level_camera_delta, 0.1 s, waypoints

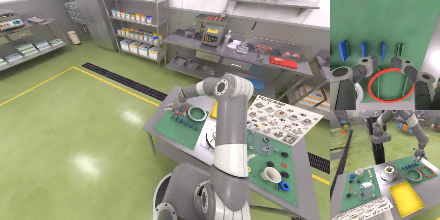R 114 831 575, -8 100 3, -87 -8 49, 24, tips 0 -25 176, 30 124 157, 0 22 178, -30 124 157. Base. Camera 911, 0 80 60, 100 0 0

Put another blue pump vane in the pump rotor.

R500503500501500500501t500499500i500500500m500500500r500500500 B500500500
